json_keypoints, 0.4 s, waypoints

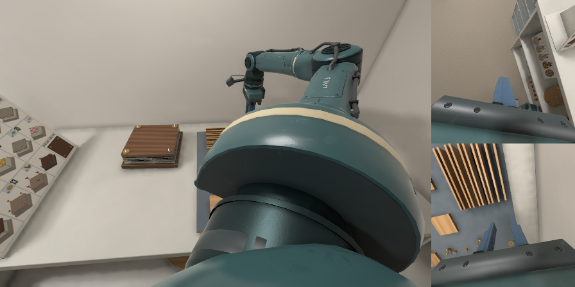R 233 -736 107, 0 0 -100, 50 -86 0, 32. L 428 251 202, 37 -1 -93, -1 -100 1, 0. Base. Head -64 40. Camera 66 -77 515, 33 -69 -64, -90 -43 0
{"right": {"points": [232.5, -736.1, 227.2, 219.6, -713.5, 107.3, 245.5, -758.1, 107.2]}, "left": {"points": [383.4, 251.9, 313.7, 428.2, 241.1, 202.4, 428.3, 261.1, 202.3]}, "base": [0.0, 0.0, 0.000], "head": [-1.122, 0.699]}

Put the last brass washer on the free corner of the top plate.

{"right": {"points": [116.4, -804.1, 194.3, 103.0, -781.6, 74.4, 128.9, -826.2, 74.3]}, "left": {"points": [383.5, 251.8, 313.9, 428.3, 241.0, 202.7, 428.4, 261.0, 202.6]}, "base": [0.2, 0.1, 0.000]}
